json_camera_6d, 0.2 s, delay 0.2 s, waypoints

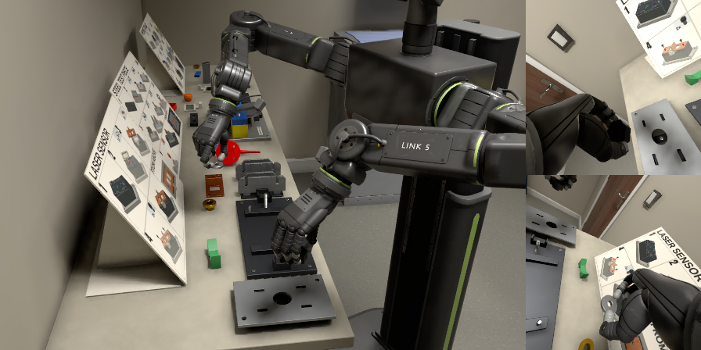R -108 -22 1109, 0 88 47, -53 39 -75, 12, tips 14 22 91, 14 56 92, 5 37 56, -8 35 50, -18 34 45. L 54 126 810, 0 88 47, 89 -22 41, 33, tips 13 -16 104, 18 -62 105, 3 -61 105, -10 -55 102, -24 -57 92. Base. Camera 644, 0 -88 -47
{"right": {"position": [-0.108, -0.022, 1.109], "rotation": [0.846, 0.248, -0.471, -0.533, 0.395, -0.749], "gripper": 0.012, "thumb": [0.014, 0.022, 0.091], "index": [0.014, 0.056, 0.092], "middle": [0.005, 0.037, 0.056], "ring": [-0.008, 0.035, 0.050], "little": [-0.018, 0.034, 0.045]}, "left": {"position": [0.054, 0.126, 0.810], "rotation": [-0.462, -0.414, 0.785, 0.887, -0.216, 0.408], "gripper": 0.033, "thumb": [0.013, -0.016, 0.104], "index": [0.018, -0.062, 0.105], "middle": [0.003, -0.061, 0.105], "ring": [-0.010, -0.055, 0.102], "little": [-0.024, -0.057, 0.092]}, "base": [0.000, 0.000, 0.000]}

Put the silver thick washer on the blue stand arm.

{"right": {"position": [-0.109, -0.023, 1.110], "rotation": [0.843, 0.246, -0.478, -0.537, 0.393, -0.746], "gripper": 0.000, "thumb": [0.014, 0.024, 0.089], "index": [0.015, 0.052, 0.090], "middle": [0.005, 0.037, 0.056], "ring": [-0.009, 0.035, 0.049], "little": [-0.018, 0.034, 0.045]}, "left": {"position": [0.054, 0.125, 0.810], "rotation": [-0.455, -0.410, 0.790, 0.890, -0.213, 0.402], "gripper": 0.018, "thumb": [0.014, -0.036, 0.099], "index": [0.017, -0.048, 0.102], "middle": [0.003, -0.054, 0.103], "ring": [-0.010, -0.055, 0.103], "little": [-0.023, -0.058, 0.092]}, "base": [-0.019, -0.040, 0.002]}
